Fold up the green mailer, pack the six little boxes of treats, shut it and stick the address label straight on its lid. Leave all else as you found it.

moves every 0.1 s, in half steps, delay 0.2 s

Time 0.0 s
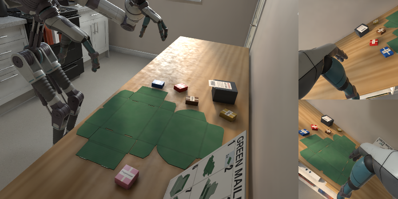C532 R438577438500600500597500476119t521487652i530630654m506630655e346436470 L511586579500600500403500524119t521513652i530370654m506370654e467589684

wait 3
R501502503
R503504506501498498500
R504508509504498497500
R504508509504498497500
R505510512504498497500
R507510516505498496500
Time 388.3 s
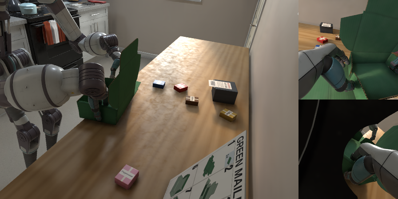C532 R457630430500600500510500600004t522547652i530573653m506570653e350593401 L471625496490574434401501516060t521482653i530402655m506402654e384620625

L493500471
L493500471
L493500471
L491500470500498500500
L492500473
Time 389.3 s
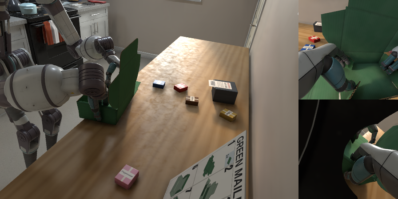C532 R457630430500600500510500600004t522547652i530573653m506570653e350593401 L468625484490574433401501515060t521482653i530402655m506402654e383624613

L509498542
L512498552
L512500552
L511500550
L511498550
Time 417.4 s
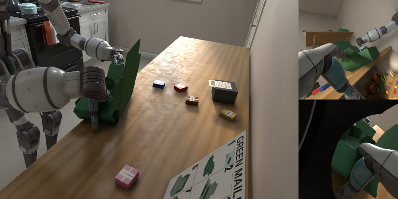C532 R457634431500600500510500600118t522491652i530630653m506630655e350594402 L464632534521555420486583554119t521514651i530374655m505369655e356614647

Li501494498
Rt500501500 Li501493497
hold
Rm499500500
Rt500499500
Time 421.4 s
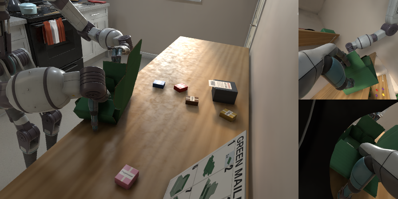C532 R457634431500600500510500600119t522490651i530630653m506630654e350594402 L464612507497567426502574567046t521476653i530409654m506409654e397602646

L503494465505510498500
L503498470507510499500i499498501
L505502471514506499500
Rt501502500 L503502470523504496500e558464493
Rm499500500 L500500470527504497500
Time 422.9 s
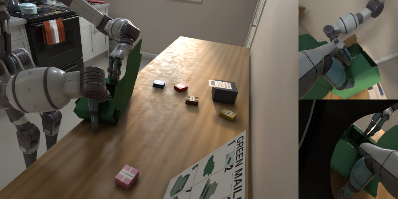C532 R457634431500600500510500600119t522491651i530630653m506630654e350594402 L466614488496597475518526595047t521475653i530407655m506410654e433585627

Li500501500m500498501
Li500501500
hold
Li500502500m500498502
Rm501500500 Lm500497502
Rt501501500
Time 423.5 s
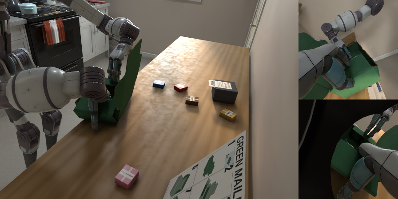C532 R457634431500600500510500600119t521490652i530630653m506630655e350594402 L466615487496597476518525595046t521475653i530408655m506410654e434585627

hold
hold
Rm500501500 Lm499497501
Lm499496501
hold
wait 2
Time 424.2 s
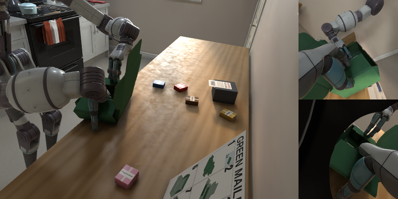C532 R457634431500600500510500600118t522491652i530630653m506630654e350594402 L466615487496597476518525595047t521475653i530409655m506408654e434585627

hold
Li500499500
Rm500501499
hold
Rm500502500 Lm500498502
Rm500501500
hold
hold
Li500501500m500497501
hold
Rt499500500m500500501
Lm500497500
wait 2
Lm500498501
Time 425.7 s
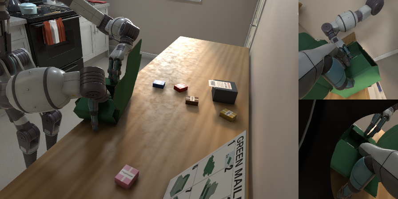C532 R457634431500600500510500600118t522492652i530630653m506631655e350594402 L466615487496597476518524595047t521475653i530409655m506408655e434585627

Rt500501500
Li500499500
Rm500499500 Lm500499501
hold
hold
hold
Lm499499500
Rt501501500
Lm500500501
Lm500500501
Rm500499500
hold
Rt500501501
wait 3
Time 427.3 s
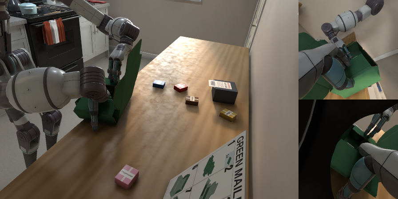C532 R457634431500600500510500600119t522490651i530630653m506631654e350594402 L466615487496597476518525595047t521475653i530408655m506408655e434585627

hold
hold
hold
hold
hold
hold
Lm500501500
Rt499501500
hold
hold
hold
Rt500501500
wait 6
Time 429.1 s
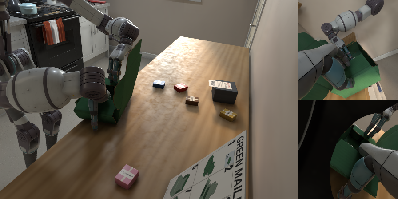C532 R457634431500600500510500600119t522490651i530630653m506630655e350594402 L466615487496597476518524595047t521475653i530408655m506408654e434585627

Rm500499501
Lm501500499
Rt501501501
hold
Li500501500
L503500504503502499500m499500501
Rt500502500 L504496509505502498500
L505502507510502499500
L504510502513502498500
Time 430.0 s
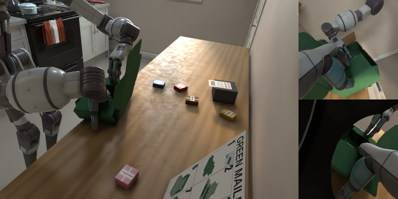C532 R457634431500600500510500600119t522490652i530630653m506630655e350594402 L466614488496597477519523595047t521475653i530408655m506408654e434584627

Rm499500500 L502516496515502497500
L503520495518502496500m500501500
L505518496515502497500
Rm500500499
hold
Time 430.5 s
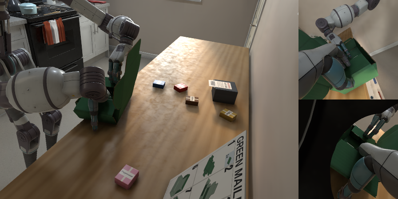C532 R457634431500600500510500600119t522491652i530630653m505630655e350594402 L467617488498599489521511597047t521475653i530409655m506408654e438582622

Lm500502501
hold
Rm500500501
hold
hold
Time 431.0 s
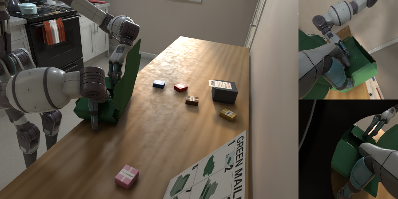C532 R457634431500600500510500600119t522490651i530630653m505630654e350594402 L467617488499600491522509597046t521475653i530409655m506409655e439582622

Lm499501500
hold
hold
hold
Rm501500500
hold
hold
hold
hold
Rm500499500 Lm500501500
Rt499501500
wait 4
Rt500501501
hold
hold
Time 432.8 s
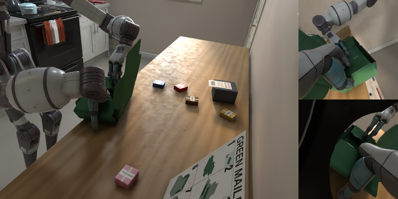C532 R457634431500600500510500600119t521490651i530630653m506630654e350594402 L467617488499600491522509597046t521475653i530409655m506409654e439582622

Rt501502500 Lm500500501
hold
hold
Rm500500501
hold
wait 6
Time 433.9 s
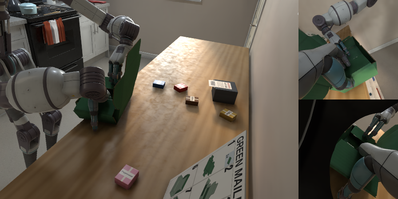C532 R457634431500600500510500600119t522491651i530630653m506630655e350594402 L467617488499600491522509597046t521475653i530409655m505409654e439582622

hold
Rm500501500 Lm499500500
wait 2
Rm500501499
Lm500500501
hold
L500506500502500501500
L501512498507500499500
L504520497511502497500
Rm500500501 L504524497513502498500
L502528496512502500500m500499501
L500524496
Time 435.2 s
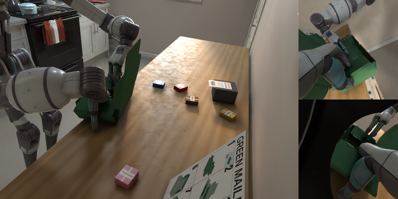C532 R457634431500600500510500600119t522491651i530630653m506631654e350594402 L468619488500600496523504597046t521475653i530409655m505409655e440582619

L501524498
L500528500
Rt499501500 L500528500
L499522502e499500502
L501514503m501501500
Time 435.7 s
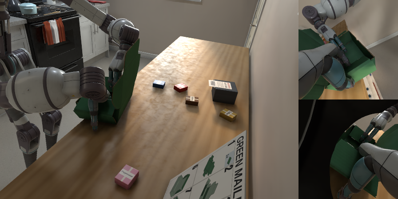C532 R457634431500600500510500600119t522491651i530630653m506630655e350594402 L467625488500600499523501597047t521476653i530409655m506407655e439583617

Lm501502499
Lt500498499
Lm500503499
Rt500501501 Lm500504500
Lt500495500i500503500m500502500
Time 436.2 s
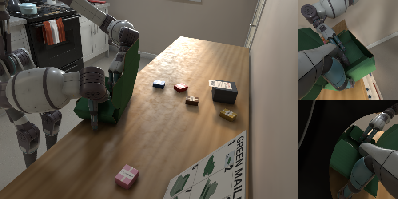C532 R457634431500600501510499600119t522491651i530630653m506630655e350594402 L467626487500600499523501597048t521476653i530408655m506406654e440583618

Lt500493500i500504500
hold
Li500504499
Rt501501500 Lt501495499
Rm500500499
hold
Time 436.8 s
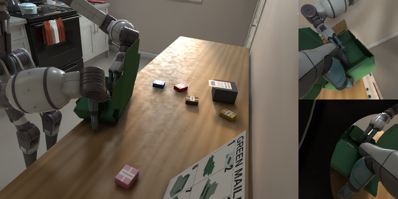C532 R457634431500600500510500600119t522491652i530630653m506630655e350594402 L468626488500600499523501597047t521475653i530408654m506406654e440583618

hold
hold
Rm500500501
hold
hold
hold
Rt500501500
hold
hold
hold
hold
hold
hold
Rt499501500
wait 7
Rt500501501
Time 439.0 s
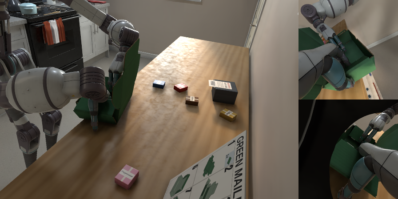C532 R457634431500600500510500600119t522491651i530630653m506630654e350594402 L468626488500600499523501597047t521475653i530409654m506406654e440583618

hold
hold
Rm500499500
Rt501501500
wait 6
Rm500500501
L500508504
L502508505t500495500
Rt500501500 L502508505
L501508507
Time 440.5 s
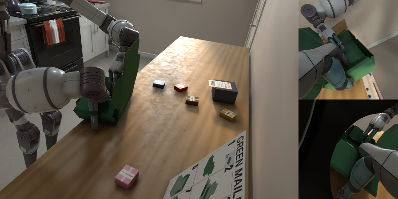C532 R457634431500600500510500600119t522491651i530630653m506630655e350594402 L468626488500600499523501597047t521474653i530408654m506406654e440583618

Rt499501500 L501510507
Rm500499500 L501510507
hold
L502508505
Rm500498500
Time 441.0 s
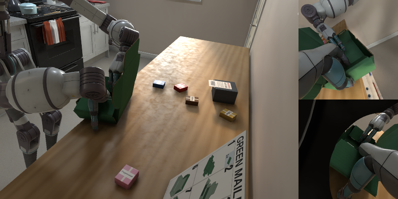C532 R457634431500600501510499600119t522491651i530630653m506631654e350594402 L468626489500600499523501597046t521473653i530408654m506405655e439583619

hold
Rm500497500
Rt500500501
hold
Rm500497501
Rt501502500
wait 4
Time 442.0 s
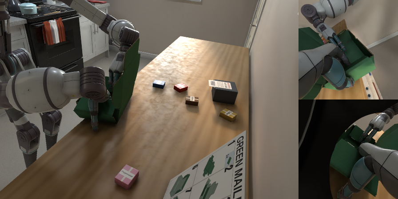C532 R457634431500600501510499600118t522491651i530630653m506630655e350594402 L468626489500600499523501597046t521473653i530408654m506405655e439583619

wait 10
Rt499500500m500498501
hold
hold
R500506500
hold
hold
hold
hold
Rt501500500
Rm500499500
hold
hold
hold
hold
hold
Rt500501500
hold
hold
hold
Rt499500500m500500501
hold
hold
hold
hold
hold
hold
hold
Rm500500499
hold
Rt501500501
hold
Rt501501500m500500501
hold
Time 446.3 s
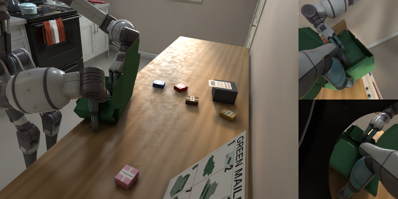C532 R457634431500600501510499600119t522490651i530630653m506631654e350594402 L468626489500600499523501597046t521473653i530408654m506405655e439583619

Rt500501500
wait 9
Rt499500500
hold
hold
hold
hold
R500486500497502501500
R499466502497504501500t500501500m500499501 L501506503
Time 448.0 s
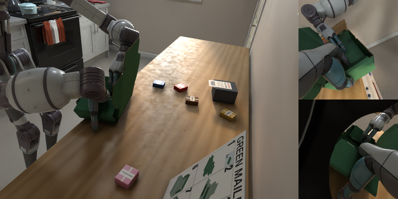C532 R457634431500600501510499600119t522491651i530630653m506630654e350594402 L468626489500600499523501597046t521473653i530408654m506405655e439583619

R501454503500506500500t500498501m500499500 L501504503
R499456502500506500500t500496501m500500499 L501504503
R496456503500506500500t500496500m500501499 Li500504500
R495456502m500501500
R492456502502504501500
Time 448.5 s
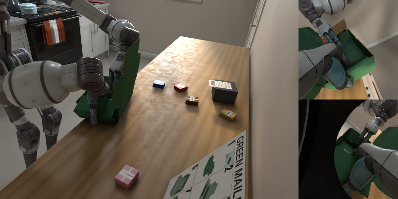C532 R457624432501600500514500599119t521487652i530630653m506630654e350592400 L468626489500600499523501597046t521474653i530408654m506406655e439583619

R493456501500506500500
R492456502499506502500
R492456502499506502500
R489458503502506501500
R486458504502504501500
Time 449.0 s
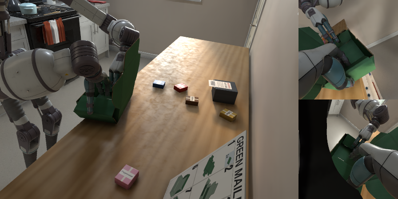C532 R455612432500600499519501598119t522486652i530630653m506631655e349589397 L468626489500600499523501597046t521474653i530409655m506406655e439583619

R485460503502504501500
R487462502500504500500
R491478500
hold
hold
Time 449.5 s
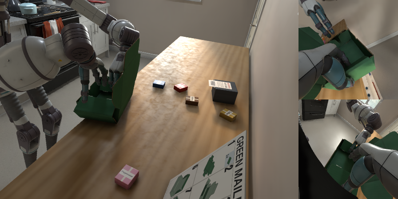C532 R451600433500600500523500597119t522486652i530630653m506631655e348587394 L468626489500600499523501597046t521474653i530409655m506406655e439583619

R502502501
hold
hold
Lt500492500i501504500m499504501
Lt500493501i501504501
hold
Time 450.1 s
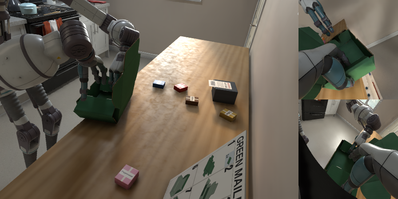C532 R451600433500600500523500597119t522486652i530630653m506631655e348587394 L468626489500600499523501597045t521473654i530409655m506407655e439583619

Lt500493500m500504500
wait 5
Rt500507502i500493501m500496500 L500502500
Rt500508501i500492501m500495500 L500500500
Rt500507501i500493501m500495500 L505500498500502500500
R499500502500502500500i500495500m500495500 L512502495500504500500
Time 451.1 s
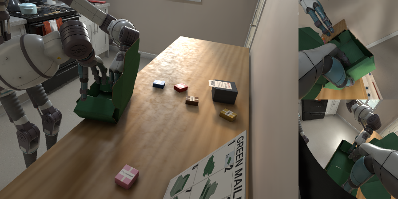C532 R451601433500600500523500597116t522490653i530625654m506628655e348587394 L468626489500600499523501597044t521473655i531409656m505407656e440582619

R494498515502502496500i500495500m500495500 L519502490500506500500
R490498531502502492500i500496500m500495500 L520502488500506500500
R490498538502502492500t500496500i500496500m500495500 L523502487502506501500
R494498540502502492500i500496500m500495500 L526502487503506499500
R500500541503502490500i500496500m500495500 L528502486501506498500
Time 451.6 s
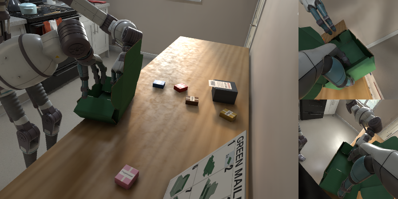C532 R450600438504600501525498597102t522495654i530616655m506619654e345590395 L472626487500600499528501596044t521473655i531409656m505408656e442582615

R503502540505504491500i500496500m500495500 L530502487500506500500
R507500538505504491500t500499500i500496500m500495500 L531500485500508500500i500503500
R510502540503502490500i500496500m500495500 L529502484500508500500
R510504540502502492500i500495500m500495500e504522523 L529502484501506498500i500504500
R512504541502502492500i500495500m500495500 L528502486501506498500
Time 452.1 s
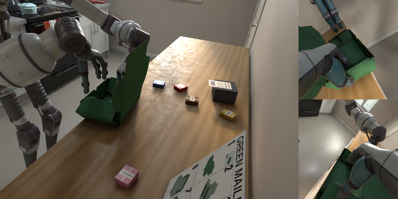C532 R451600449513599503527494596099t521490653i530609655m506611654e344594399 L480626483499600499534501594043t521472655i531410656m505408656e445581607

R513504539503502490500i500495500m500495500 L527502485500506500500
R514504537503502490500i500495500m500495500 L526500487500506500500
R514504537503504490500i500495500m500495500 L524500486501506498500
R515502538503504490500i500495500m500495500 L523502487501506498500
R514504537503502490500i500495500m500495500 L519502490500504500500
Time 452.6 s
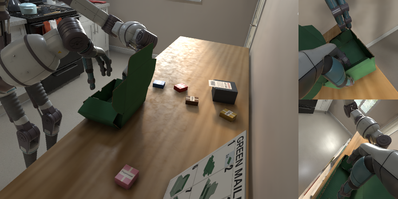C532 R455601460521598505529489595091t522490653i530601655m506603655e345599404 L487626479500600499540501592042t521472655i532411657m505408656e448579599

R515504538503502490500i500495500m500495500 L516500493500504500500
R516506536503502490500i500495500m500495500 L509500496
R516504536503502490500i500495500m500495500
R516504536503502490500i500495500m500495500 Lm500503500
R516504536503504490500i500495500m500495500
